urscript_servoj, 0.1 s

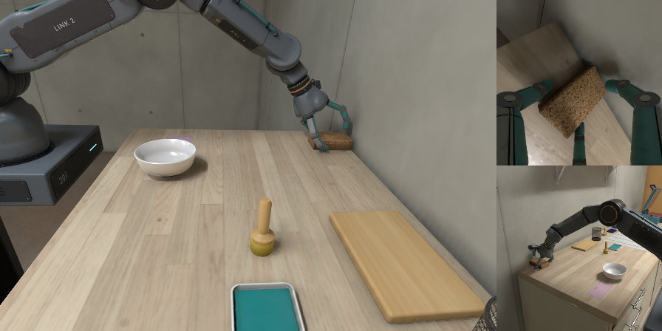R joints -8 56 66 -22 27 76, 834 82 942, 59 -2 -81, 37 -88 29, 90, tips 0 -53 147, 45 26 147, -46 27 147. Torso joints 530. Camera 537 -653 1226, 9 88 -46, 100 -8 5
servoj([-0.1396, 0.9851, 1.1441, -0.3915, 0.4677, 1.3298])
rq_move(93)
set_thumb([0.000, -0.053, 0.147])
set_index([0.045, 0.026, 0.147])
set_middle([-0.046, 0.027, 0.147])
set_torso([0.530])

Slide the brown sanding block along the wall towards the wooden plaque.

servoj([-0.1413, 0.9416, 1.1748, -0.3897, 0.4823, 1.3209])
rq_move(94)
set_index([0.046, 0.027, 0.147])
